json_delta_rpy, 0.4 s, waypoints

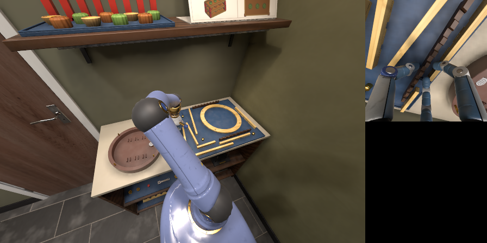R 516 4 890, 0 5 -100, -1 100 5, 34, tips 0 -25 146, 21 12 147, -22 13 146. Base. Camera 15 124 1529, 65 -23 -73, -33 -94 0

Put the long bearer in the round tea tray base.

{"arm": {"position": {"x": 0.3, "y": 0.1, "z": -13.8}, "rotation": {"roll": 0.0, "pitch": -0.1, "yaw": -0.1}, "grip": 0.13, "thumb": {"thumb_x": 0.0, "thumb_y": 8.1, "thumb_z": -2.0}, "index": {"index_x": -9.9, "index_y": -6.1, "index_z": -4.1}, "middle": {"middle_x": 9.0, "middle_y": -6.2, "middle_z": -3.0}}, "base": {"forward": 0.1, "left": 0.0, "turn_left": 0.0}}
